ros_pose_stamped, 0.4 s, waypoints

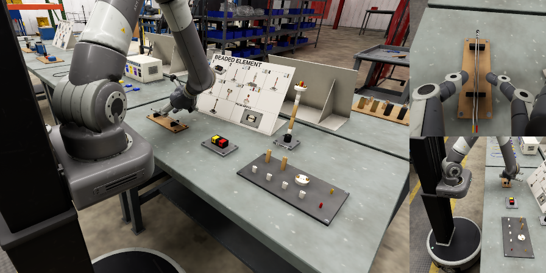R 464 308 67, -5 71 -71, 100 9 2, 32, tips 0 -30 176, 30 125 157, 0 26 178, -30 125 157. Camera -52 -535 504, 56 66 -50, 77 -64 2
pose: {position: {x: 0.4643, y: 0.3084, z: 0.0666}, orientation: {x: -0.621, y: -0.683, z: -0.265, w: 0.277}}
gripper: {position: 0.0322}
thumb: {thumb_x: 0.0000, thumb_y: -0.0298, thumb_z: 0.1758}
index: {index_x: 0.0303, index_y: 0.1247, index_z: 0.1569}
middle: {middle_x: 0.0000, middle_y: 0.0257, middle_z: 0.1782}
ring: {ring_x: -0.0303, ring_y: 0.1247, ring_z: 0.1569}

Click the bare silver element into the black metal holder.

pose: {position: {x: 0.4595, y: 0.3343, z: 0.0367}, orientation: {x: -0.628, y: -0.677, z: -0.279, w: 0.263}}
gripper: {position: 0.0278}
thumb: {thumb_x: 0.0000, thumb_y: -0.0268, thumb_z: 0.1761}
index: {index_x: 0.0303, index_y: 0.1256, index_z: 0.1567}
middle: {middle_x: 0.0000, middle_y: 0.0250, middle_z: 0.1781}
ring: {ring_x: -0.0303, ring_y: 0.1250, ring_z: 0.1565}
